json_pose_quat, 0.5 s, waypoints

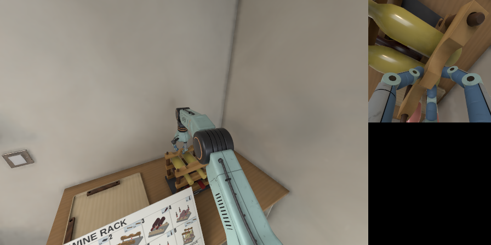R 663 -128 213, 4 1 -100, 100 1 4, 29, tips 0 -19 149, 19 16 148, -19 16 148. Base. Camera 50 169 743, 80 -41 -44, -45 -89 0
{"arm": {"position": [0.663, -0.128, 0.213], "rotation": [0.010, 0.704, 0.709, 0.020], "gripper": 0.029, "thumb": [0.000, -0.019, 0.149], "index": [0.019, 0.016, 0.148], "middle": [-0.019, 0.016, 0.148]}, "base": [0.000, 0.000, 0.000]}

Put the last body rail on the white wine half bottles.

{"arm": {"position": [0.663, -0.128, 0.212], "rotation": [0.010, 0.704, 0.710, 0.021], "gripper": 0.065, "thumb": [0.000, -0.046, 0.146], "index": [0.040, 0.024, 0.147], "middle": [-0.040, 0.023, 0.146]}}
